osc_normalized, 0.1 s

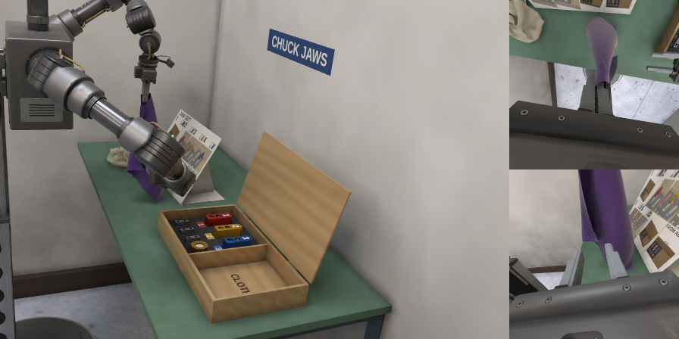R 411 -99 193, -16 97 -16, 99 16 1, 35. L 407 76 403, -3 10 -99, -7 -99 -10, 2. Base. Camera -34 -1774 880, 42 84 -35, 91 -40 12

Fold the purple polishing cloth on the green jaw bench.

[0.016, 0.037, -0.020, 0.004, -0.001, 0.093, 0.37, 0.000, 0.000, 0.000, 0.000, 0.000, 0.000, 0.99, 0.000, 0.000, 0.000]
